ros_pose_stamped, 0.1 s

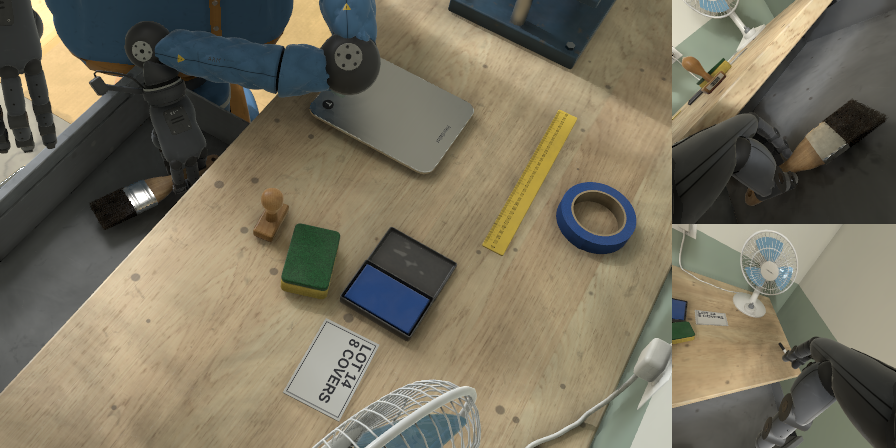R 515 -198 441, 0 0 -100, 100 0 0, 96, tips 17 -13 122, 29 106 124, 6 107 125, -18 107 121. L 353 -44 45, 0 0 -100, -95 -31 0, 18, tips 17 -28 124, 25 -63 125, 6 -61 125, -14 -43 56. Camera 1189 -87 1168, -52 20 -83, 23 97 9
right_pose: {position: {x: 0.5145, y: -0.1979, z: 0.4410}, orientation: {x: -0.708, y: -0.707, z: 0.000, w: 0.001}}
right_gripper: {position: 0.0960}
right_thumb: {thumb_x: 0.0168, thumb_y: -0.0127, thumb_z: 0.1219}
right_index: {index_x: 0.0291, index_y: 0.1059, index_z: 0.1235}
right_middle: {middle_x: 0.0056, middle_y: 0.1070, middle_z: 0.1246}
right_ring: {ring_x: -0.0180, ring_y: 0.1068, ring_z: 0.1211}
left_pose: {position: {x: 0.3533, y: -0.0441, z: 0.0446}, orientation: {x: -0.809, y: 0.587, z: -0.001, w: 0.001}}
left_gripper: {position: 0.0179}
left_thumb: {thumb_x: 0.0171, thumb_y: -0.0276, thumb_z: 0.1235}
left_index: {index_x: 0.0250, index_y: -0.0629, index_z: 0.1246}
left_middle: {middle_x: 0.0056, middle_y: -0.0611, middle_z: 0.1249}
left_ring: {ring_x: -0.0135, ring_y: -0.0425, ring_z: 0.0563}

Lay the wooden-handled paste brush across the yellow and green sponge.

right_pose: {position: {x: 0.5144, y: -0.1979, z: 0.4411}, orientation: {x: -0.708, y: -0.707, z: 0.000, w: 0.000}}
left_pose: {position: {x: 0.3537, y: -0.0464, z: 0.0561}, orientation: {x: -0.807, y: 0.591, z: -0.003, w: -0.001}}
left_gripper: {position: 0.0033}
left_thumb: {thumb_x: 0.0187, thumb_y: -0.0407, thumb_z: 0.1204}
left_index: {index_x: 0.0250, index_y: -0.0571, index_z: 0.1228}
left_middle: {middle_x: 0.0056, middle_y: -0.0541, middle_z: 0.1221}
left_ring: {ring_x: -0.0134, ring_y: -0.0426, ring_z: 0.0562}
